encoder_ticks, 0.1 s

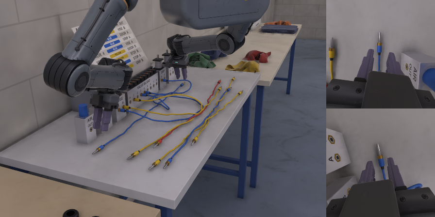R joints 29 5 -22 58 21 -77 53, 617 -263 56, 19 -28 -94, -83 -56 0, 29. L joints -23 47 -38 127 60 -104 107, 186 342 89, -14 31 -94, 91 42 0, 29. Torso joints 613. Base. Camera -932 688 625, 81 -44 -38, -48 -87 -3
2376,2105,1801,2708,2292,1172,2649,29,1783,2586,1613,3493,2726,860,3265,29,613,0,0,2048

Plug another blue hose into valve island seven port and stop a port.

2376,2105,1800,2708,2292,1172,2649,29,1777,2524,1645,3425,2761,878,3244,29,613,0,0,2048
